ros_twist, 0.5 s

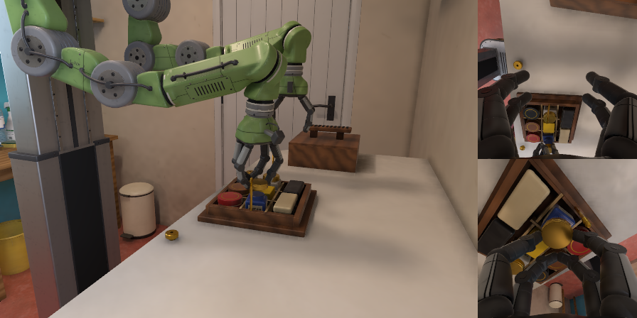R 527 -53 91, -9 7 -99, -64 -77 1, 36, tips 18 -26 146, 18 26 146, -18 5 146, -18 -6 145. L 537 250 166, 0 0 -100, 100 10 0, 79, tips 19 48 146, 18 -48 147, -18 -48 147, -18 48 146. Base. Camera 763 -740 333, -36 90 -26, 93 37 0

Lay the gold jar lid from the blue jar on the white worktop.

right_twist: {linear: {x: -0.001, y: 0.001, z: 0.057}, angular: {x: -0.01, y: -0.02, z: -0.10}}
right_gripper: {position: 0.021}
right_thumb: {thumb_x: 0.000, thumb_y: 0.000, thumb_z: 0.000}
right_index: {index_x: 0.000, index_y: 0.000, index_z: 0.000}
right_middle: {middle_x: 0.000, middle_y: 0.000, middle_z: 0.000}
right_ring: {ring_x: 0.000, ring_y: 0.000, ring_z: 0.000}
left_twist: {linear: {x: -0.001, y: -0.030, z: -0.009}, angular: {x: -0.02, y: 0.00, z: -0.05}}
left_gripper: {position: 0.058}
left_thumb: {thumb_x: 0.000, thumb_y: -0.020, thumb_z: 0.000}
left_index: {index_x: 0.000, index_y: 0.023, index_z: 0.000}
left_middle: {middle_x: 0.000, middle_y: 0.023, middle_z: 0.000}
left_ring: {ring_x: 0.000, ring_y: -0.024, ring_z: 0.000}
cmd_vel: {linear: {x: 0.000, y: 0.000}, angular: {z: 0.000}}
